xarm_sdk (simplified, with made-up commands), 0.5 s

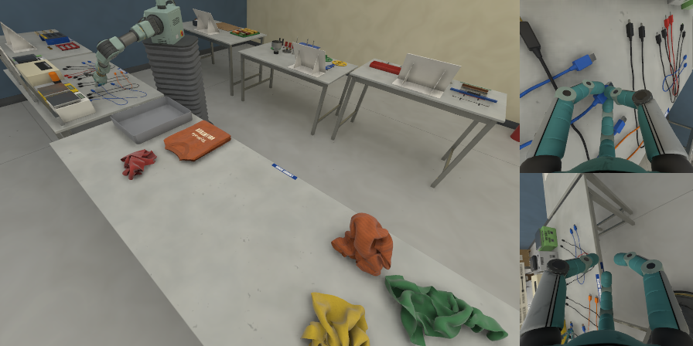R 503 -334 224, 74 0 -67, -67 0 -74, 27, tips 0 -21 146, 19 11 147, -18 11 147. L 533 352 46, 66 -26 -71, 66 -25 71, 6, tips 0 5 143, 13 -4 144, -14 -5 145. Base. Camera -851 1981 845, 2 -70 -71, -100 -7 5
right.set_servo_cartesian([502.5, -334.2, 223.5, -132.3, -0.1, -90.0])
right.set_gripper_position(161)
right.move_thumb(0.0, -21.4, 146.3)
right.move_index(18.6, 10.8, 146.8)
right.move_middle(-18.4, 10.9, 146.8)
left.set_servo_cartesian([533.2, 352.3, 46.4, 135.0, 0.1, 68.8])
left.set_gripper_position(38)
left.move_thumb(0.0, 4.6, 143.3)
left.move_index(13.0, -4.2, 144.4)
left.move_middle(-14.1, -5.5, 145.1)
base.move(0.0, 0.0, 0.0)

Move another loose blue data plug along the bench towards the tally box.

right.set_servo_cartesian([502.4, -334.2, 223.6, -132.3, -0.1, -90.0])
right.set_gripper_position(159)
right.move_index(18.4, 10.3, 147.1)
right.move_middle(-18.2, 11.2, 147.1)
left.set_servo_cartesian([576.3, 297.2, 64.0, 134.3, 0.1, 76.2])
left.set_gripper_position(0)
left.move_thumb(0.0, -1.4, 139.3)
left.move_index(-7.9, -0.2, 132.3)
left.move_middle(8.8, 2.5, 131.2)
base.move(0.1, 0.0, 0.0)
